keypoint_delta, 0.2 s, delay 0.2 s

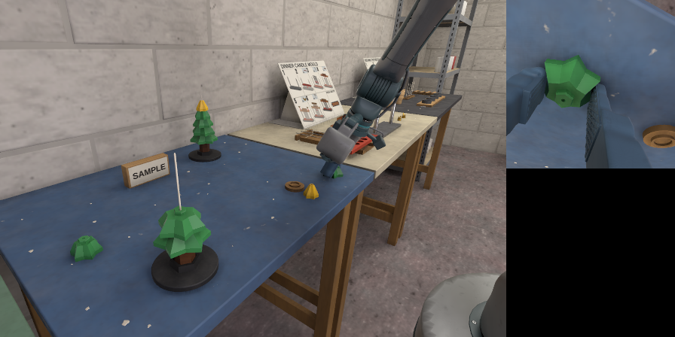R 205 307 728, -31 93 22, -54 2 -84, 45. Camera 1125, 0 38 92, 100 -1 0

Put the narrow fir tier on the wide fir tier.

R495489496497499495502499503
